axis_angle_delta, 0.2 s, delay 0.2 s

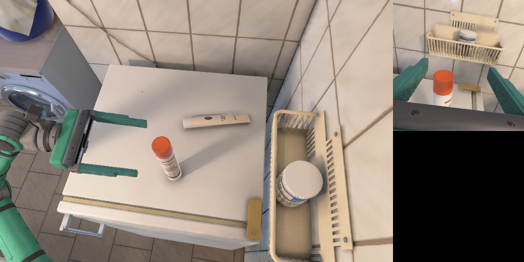R 461 -178 1528, 6 -98 -17, -100 -6 0, 108. Camera 268 -372 2056, 42 11 -90, 15 -99 -6

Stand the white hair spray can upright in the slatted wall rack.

position: 2.0 4.3 -7.5; rotation: 1.00 0.07 0.00 3.0; gripper: 11.3
